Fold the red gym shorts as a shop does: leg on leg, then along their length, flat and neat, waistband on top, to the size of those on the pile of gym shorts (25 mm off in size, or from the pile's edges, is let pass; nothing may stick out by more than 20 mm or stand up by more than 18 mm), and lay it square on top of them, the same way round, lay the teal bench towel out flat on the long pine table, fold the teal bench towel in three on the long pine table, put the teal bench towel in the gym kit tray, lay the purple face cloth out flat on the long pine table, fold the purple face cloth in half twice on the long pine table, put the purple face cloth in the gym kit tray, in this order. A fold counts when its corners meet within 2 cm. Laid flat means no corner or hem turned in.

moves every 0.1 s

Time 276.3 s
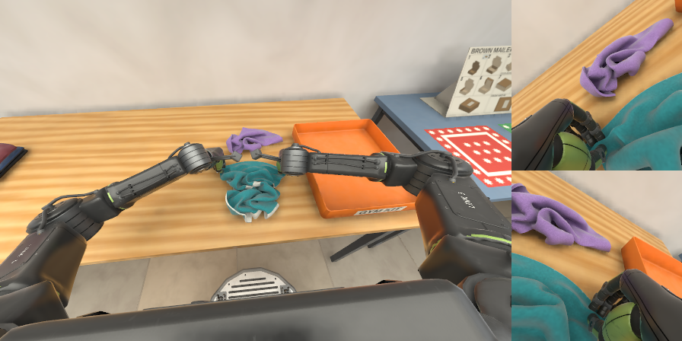C552 R518629348493600506522496598001t517543621i521560625m504559624r487558622l472560609e593575303 L466629349509600505505504400004t517458621i521441624m504438624r487442622l472441609e397591282 E495552

Ri500487495m500494498 L500501496t502480490i499513495m501508497l500501500
R500501496t502518491i500485495m501494498r500498500l501498500 L500502496t502479490i499514495m500508497
R500502496t502520490i500484494m501493497r500498500 Lt502479490i499515495r500501500
Ri499484494 L500501497m500505499l500501500
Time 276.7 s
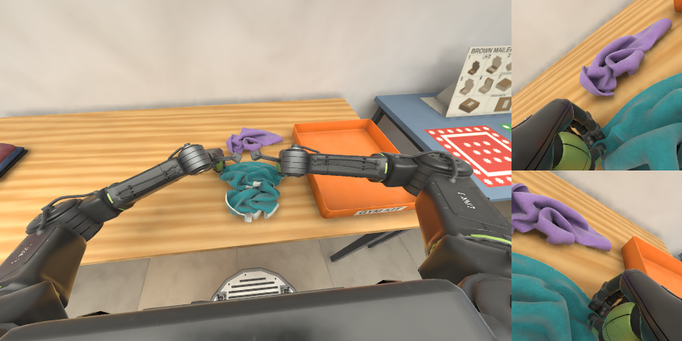C552 R518629347492600506522496598000t517544621i522560625m504558624r487556622l473558609e593575303 L466629349509600505505504400000t517456621i521441624m504442623r487443622l472441609e397591282 E495552

Rm500493498l500499500 Lt502479489i499516494m500506498r500502500l500502500
Rt501519491r500499500 Lt502480490r500503500
Rt502520491i499483494 Lt502479490i499517494m500506498l500502500
R500502497t502522489m500493497r500499500l500499500 L499501498t502478489m500506498
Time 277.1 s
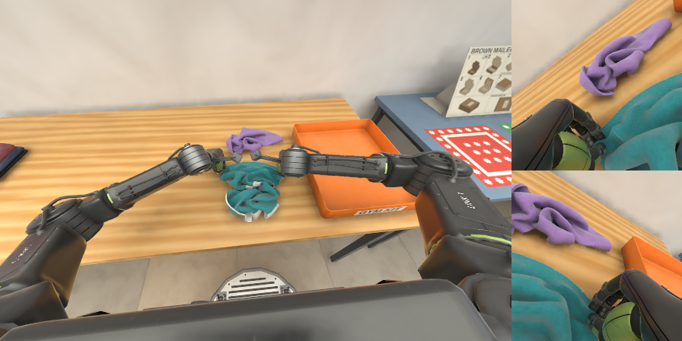C552 R518629347492600506522496598000t517544621i521561625m504557624r487555622l473557609e593575303 L466629348509600505505504400000t517456621i521442625m504443623r487446622l472444609e397591282 E495552

Ri499482493m500492497r500499500 Li499518493m501507498l500501500
Ri499481493r500498500l500499500 Lt502477488m501507498r500502499l500502500
R500502498t502522489l500499500 Li498519493
Lt502476488
Rt502523488m501491496l500499500 Lm500507498r500501500
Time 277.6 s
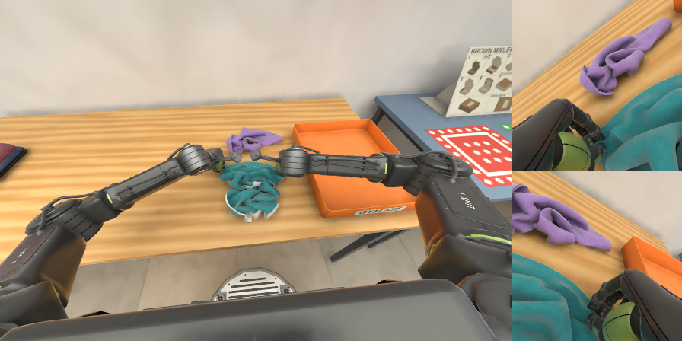C552 R518629347492600506522496598000t517545621i523560626m504557624r487553622l472555609e593575303 L466629348509599504505504400000t516456622i519442626m504445624r487448621l472446609e397591282 E495552

Ri497481492 Li501519492l500501500
Lt503475487m501507497r500501500
Li500520492m501508497r500501500l500501500
Lt501475487r500501500
Rm500491497
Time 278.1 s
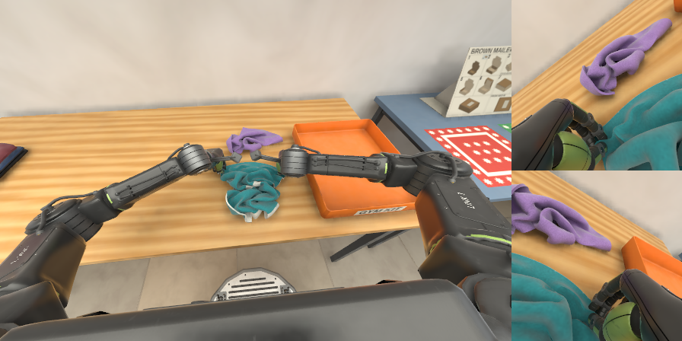C552 R518629347492600506521496598000t516545621i520560625m505557624r487553622l472555609e593575303 L466629348509599504505504400000t518455622i523443626m504446624r487449621l472447609e397591282 E495552

L500502498r500501500l500501500
hold
R501500498r500499500 L500500498t502474486i497520491r500501500
R501493499500498500500t504524488l500499500 L499492498500500500500
R501484500501496500500 L498484497502500500500
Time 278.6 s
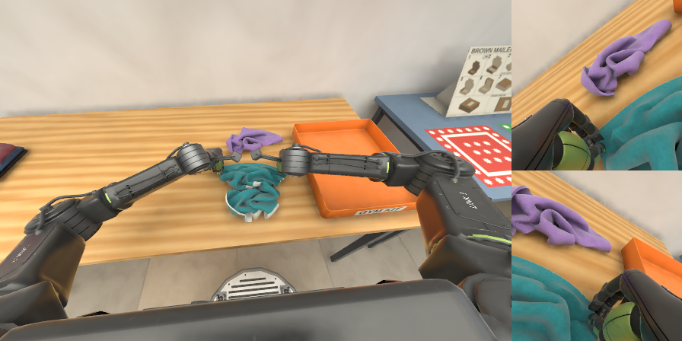C552 R518627346492600506520495598000t515545621i520560626m504556625r487552622l472554609e593575303 L466627348509599505505504400000t515455622i516442626m504447623r487450621l472448609e396591282 E495552

R501477500502495500500i500480492 L497476497503500500500
R501473500503495499500 L497474496503500500500
R500472500503495499500e506484501 L497472496503501500500
R500470501503494500500m500491495 L497470496503501500500
